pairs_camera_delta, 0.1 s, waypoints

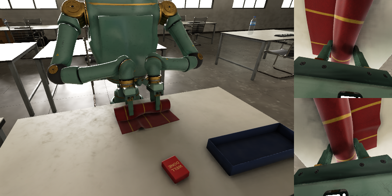R -83 58 777, 6 94 34, 31 30 -90, 55. L 40 37 814, 5 94 33, -31 -30 90, 55. Base. Camera 461, 0 -87 -48

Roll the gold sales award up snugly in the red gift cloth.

R: position x=+0 y=-1 z=-1 rotation rx=+11.1 ry=-1.7 rz=+3.1 grip=-2 | L: position x=+1 y=+0 z=-1 rotation rx=+11.1 ry=-1.4 rz=+3.4 grip=-2 | base forward=+0 left=+0 turn_left=+0.0
